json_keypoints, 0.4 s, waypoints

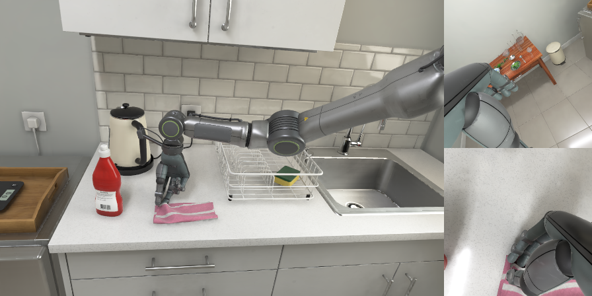R 702 -530 27, 24 60 -77, -29 -71 -64, 11, tips 18 40 148, 28 67 149, 8 71 149, -12 48 73, -25 47 67. L 447 407 618, 0 0 -100, -100 0 0, 114, tips 18 13 147, 25 -124 148, 5 -124 149, -15 -125 145, -33 -123 122. Camera 668 255 603, -16 -88 -44, -99 14 9
{"right": {"points": [673.1, -601.8, 118.9, 706.4, -519.5, 36.7, 697.6, -541.2, 17.1], "thumb": [17.9, 40.3, 147.9], "index": [28.3, 66.8, 149.1], "middle": [7.8, 70.5, 148.9], "ring": [-11.9, 48.2, 73.4], "little": [-25.3, 47.0, 66.6]}, "left": {"points": [447.6, 406.8, 737.6, 380.2, 407.0, 617.7, 514.4, 406.9, 617.4], "thumb": [17.9, 12.6, 147.0], "index": [25.1, -124.1, 148.4], "middle": [4.8, -124.5, 149.1], "ring": [-14.9, -125.3, 144.6], "little": [-33.4, -122.9, 122.4]}}

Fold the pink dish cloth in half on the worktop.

{"right": {"points": [672.2, -608.5, 124.8, 708.0, -520.1, 48.2, 694.1, -554.2, 17.4], "thumb": [17.6, 33.4, 148.0], "index": [28.1, 77.7, 149.1], "middle": [7.7, 80.7, 148.6], "ring": [-11.9, 47.9, 79.0], "little": [-25.4, 46.7, 69.5]}, "left": {"points": [447.0, 407.2, 737.6, 379.8, 407.3, 617.7, 514.0, 407.2, 617.5]}}
